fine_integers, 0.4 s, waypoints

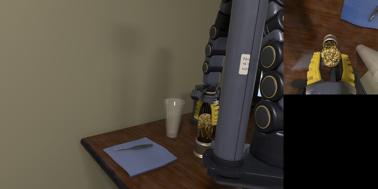R 316 109 137, 0 1 -100, 60 80 1, 44. Camera -459 189 429, 94 18 -28, 19 -98 3
31637,10890,13687,-9890,-29790,-120,4437

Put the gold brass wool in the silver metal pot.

31921,10440,13467,-9953,-29787,-112,3945
